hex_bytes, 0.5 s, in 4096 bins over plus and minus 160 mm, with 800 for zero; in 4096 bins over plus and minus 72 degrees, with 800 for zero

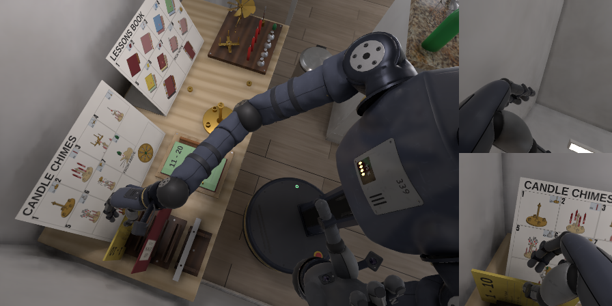R -260 727 84, -33 85 -40, -89 -13 44, 21, tips 15 29 124, 23 65 125, 6 65 125, -10 40 66, -22 39 60. L 143 278 11, -30 -70 65, -11 70 70, 96, tips 15 12 123, 21 -106 124, 4 -106 125, -13 -107 122, -28 -104 102. Camera 898, 5 93 37, 100 -6 0

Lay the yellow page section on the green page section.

8377F383880B7F77DEC6A800800800800800800800800800800800800800800800800800800800800800000800800800800800800800800800800800800800800800
